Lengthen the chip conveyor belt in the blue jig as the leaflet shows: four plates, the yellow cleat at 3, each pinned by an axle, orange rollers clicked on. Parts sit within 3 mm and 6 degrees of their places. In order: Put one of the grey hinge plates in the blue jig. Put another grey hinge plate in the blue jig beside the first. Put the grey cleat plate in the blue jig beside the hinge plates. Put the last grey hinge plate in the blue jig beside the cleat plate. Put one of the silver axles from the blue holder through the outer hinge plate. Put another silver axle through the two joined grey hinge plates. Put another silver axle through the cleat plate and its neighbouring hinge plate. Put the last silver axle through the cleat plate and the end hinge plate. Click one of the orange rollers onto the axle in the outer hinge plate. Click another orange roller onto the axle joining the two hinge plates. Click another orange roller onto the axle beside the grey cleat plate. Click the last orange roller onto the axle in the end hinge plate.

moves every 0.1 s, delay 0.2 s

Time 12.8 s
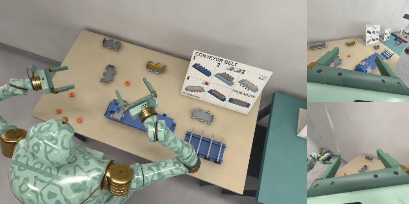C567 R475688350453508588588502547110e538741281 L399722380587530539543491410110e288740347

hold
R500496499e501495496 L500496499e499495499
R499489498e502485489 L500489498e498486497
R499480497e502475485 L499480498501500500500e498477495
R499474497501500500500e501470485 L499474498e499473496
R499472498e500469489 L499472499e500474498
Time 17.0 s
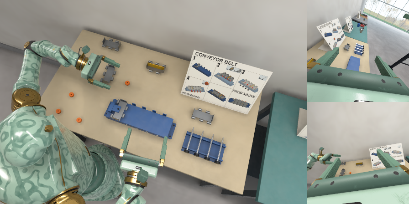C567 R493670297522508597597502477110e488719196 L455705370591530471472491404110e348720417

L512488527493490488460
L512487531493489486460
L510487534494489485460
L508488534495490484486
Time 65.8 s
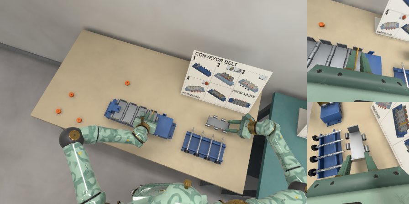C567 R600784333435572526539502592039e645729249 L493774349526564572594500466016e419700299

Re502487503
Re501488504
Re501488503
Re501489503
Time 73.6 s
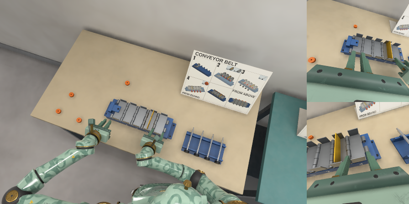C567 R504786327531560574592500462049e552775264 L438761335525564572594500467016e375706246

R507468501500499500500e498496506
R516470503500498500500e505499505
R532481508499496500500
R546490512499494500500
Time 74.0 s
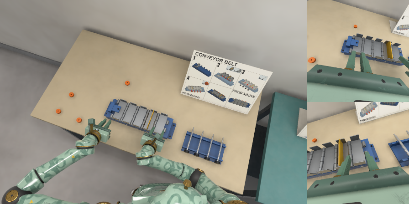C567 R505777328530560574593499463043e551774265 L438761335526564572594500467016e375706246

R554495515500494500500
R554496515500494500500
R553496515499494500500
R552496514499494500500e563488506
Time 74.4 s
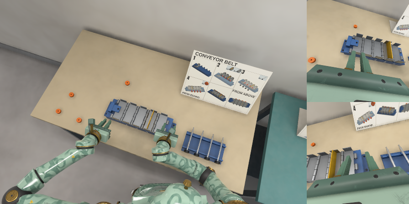C567 R522772332524561575595499470043e566776268 L438761335526564572594500467016e375706246

R546496512500495500500
R537496509500496501500
R520498505
R507499501499499500500
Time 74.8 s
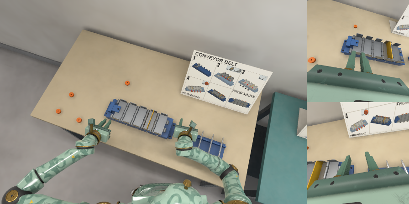C567 R544770338517562577598499479043e592771271 L438761335526564572594500467016e375706246

hold
hold
R500500500
hold
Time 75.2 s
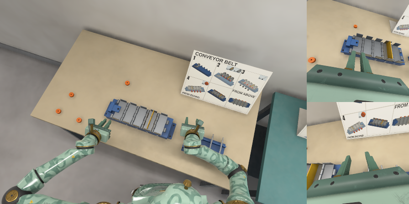C567 R549770339515563577598500481043e599769270 L438761335526564572594500467016e375706246

R500500500
R500501500
hold
hold
hold
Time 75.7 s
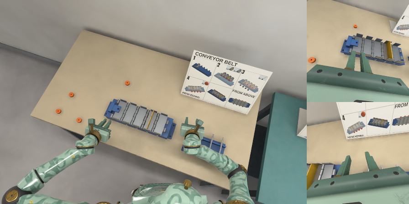C567 R549770339515563576598500481043e599769270 L438761335525564572594500467016e375706246

hold
B498504498
B497510495
B495515491
B493520489
B492525486
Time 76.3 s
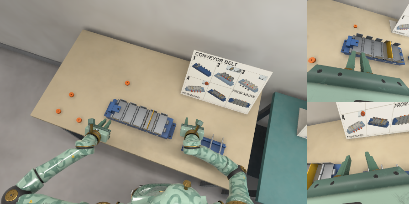C567 R548770339516563576598500480043e597769269 L438761335526564572594500466016e374706247

B491529484
B489533482
B488537479
B487540477
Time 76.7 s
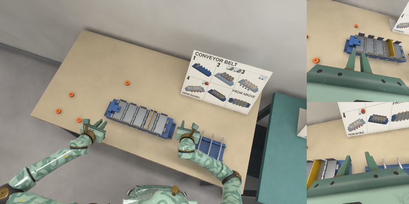C567 R543770334519563576597500476043e589769262 L432761335529564571593500463016e365706249

B486543476
B486545475
B486547474
B485548473
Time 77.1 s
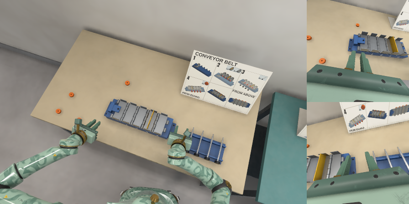C567 R534770326524563574595500470043e575769252 L423761334533564569590500456016e351706253

B484548473
B484549473
B485548474
B486546474
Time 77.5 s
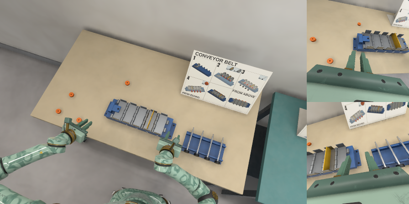C567 R522770318529563572593500463043e558769240 L413761335539564566586500450016e334706259

B486544475
B487541477
B487540478
B488536480
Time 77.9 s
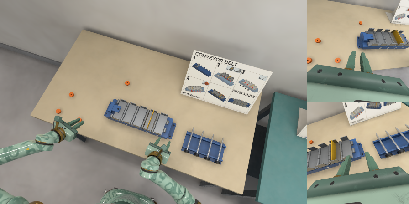C567 R510770311535563570590500456043e540769231 L402761336544564563582500443016e318706267

B490532482
B491527485
B492523487
B494519490
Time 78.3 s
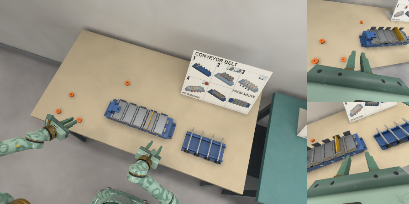C567 R500770306539563568587499450043e525769224 L394761337548564560579500438016e306706273

B496514493
B497508495
hold
hold
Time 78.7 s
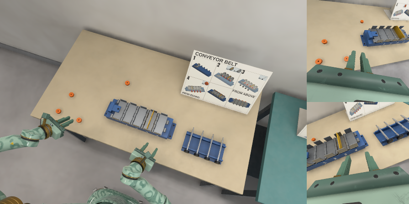C567 R495770303541563566585499448043e517769221 L390761338549564559577500436016e300706277

hold
hold
hold
hold
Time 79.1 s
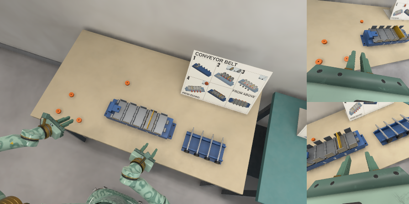C567 R495770303541563566585500447043e517769221 L390761338550564559576500435016e299706278

R503501499
R514507498500498500500
R528515497500497500500
R540520496500495500500
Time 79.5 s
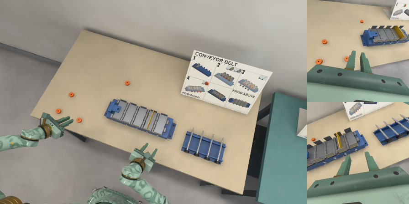C567 R495771303541563566585500447043e517769220 L390761338550564559576500435016e299706278

R547521495500494501500
R550520495499494501500
R551519495499494500500
R551517495500493500500
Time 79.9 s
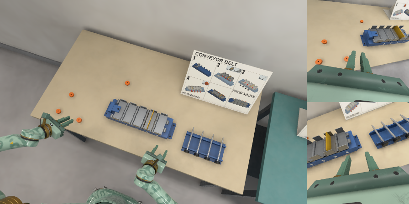C567 R510778301537563568588500453043e533760209 L390761338550564559576500435016e300706278

R550514494500493501500
R545511495500494501500
R535508496500495500500
R519504498
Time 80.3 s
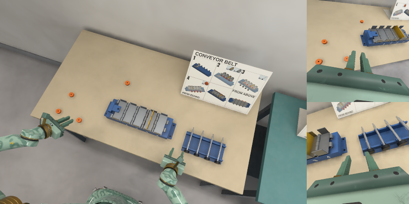C567 R532786299530564571592500461043e545747195 L390761338550564559576500435016e299706278

R506501499500499500500
hold
hold
hold
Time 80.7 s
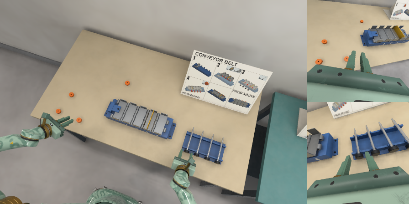C567 R541788299527564572594500465043e548742191 L390761338550564559576500435016e300706278

R501511501499499500500
R503522503
R503524505
R502518505
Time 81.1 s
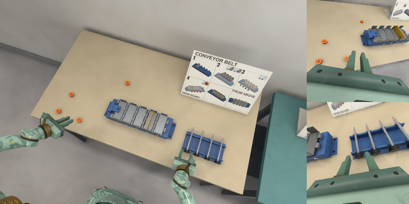C567 R542792299526565572594500466043e548742191 L390761338550564559576500435016e300706278

R501510502499500500500
hold
R500500500500500500500
R500500500500500500460
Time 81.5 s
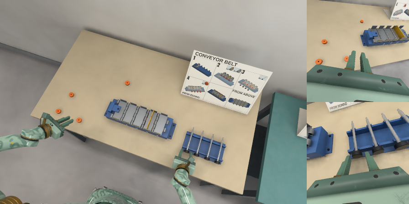C567 R543798300526565571594500466043e546746193 L390761338550564559576500435016e300706278

R500499500500500500460
R500499500500500500460
R500499500500500500490
R500497499500500500490
R499486498501500500490
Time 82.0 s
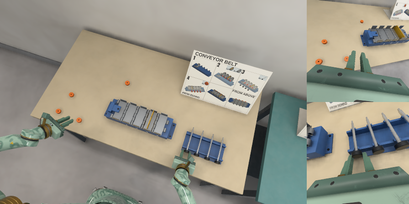C567 R543798301526565571594500466029e546746193 L390761338550564559576500435016e300706278

R499474497
R498471494
R497474492500500500500
R497484494
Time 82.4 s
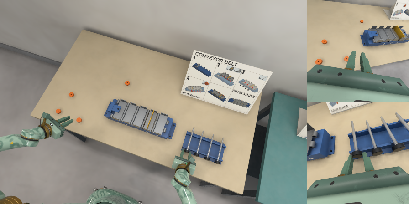C567 R542793300526565571594500466029e547743192 L390761339550564559576500435016e300706278

R499494498
hold
hold
R484494496502501499500
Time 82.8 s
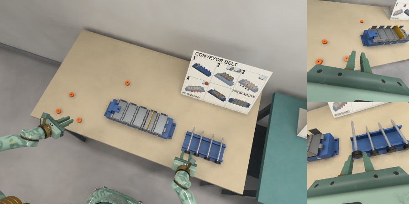C567 R542786298526565571594500466029e549739190 L390761338550564559576500435016e300706278

R467488492503502499500
R455485489503503499500
R450485489502503499500
R447486489502502499500
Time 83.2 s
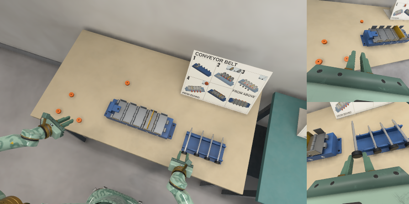C567 R535784296527564572594500465029e548741190 L390761338550564559576500435016e300706278

R445487490e478533518
R444489492500501500500
R443491494
R441495497
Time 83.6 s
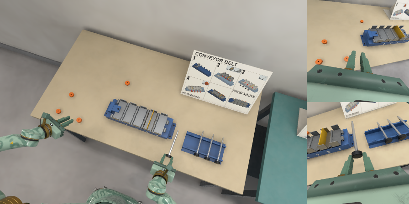C567 R513778291530561573593500462029e542752196 L390761338550564559576500435016e300706278

R442498499499500500500
R442502502499499501500
R443505504499498501500
R444509507499498501500
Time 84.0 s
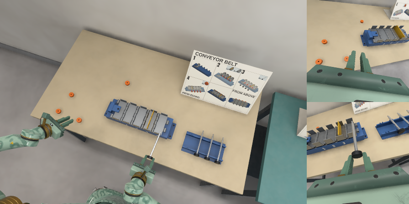C567 R490776290531562572592499461029e524768208 L390761338550564559576500435016e300706278

R444512509499498501500
R446515511499498500500
R448518513499498500500
R450520514500498501500
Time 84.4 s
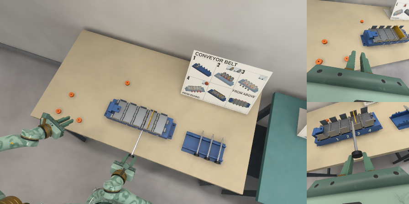C567 R466780293529564571593500463029e503777217 L390761338550564559576500435016e300706278

R452522515
R459520514e476494519
R468516511501499500500
R483509506
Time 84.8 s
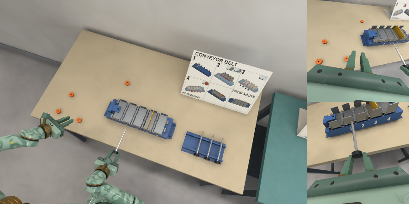C567 R444788299528565571593499464029e487778225 L390761338550564559576500435016e300706278

hold
R500500500500499501500
hold
hold
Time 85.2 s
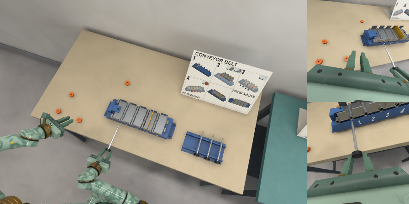C567 R435793302527564572594500465029e482776230 L390761338550564559576500435016e300706278

hold
R503501506501500499500
R506502513
R507502515
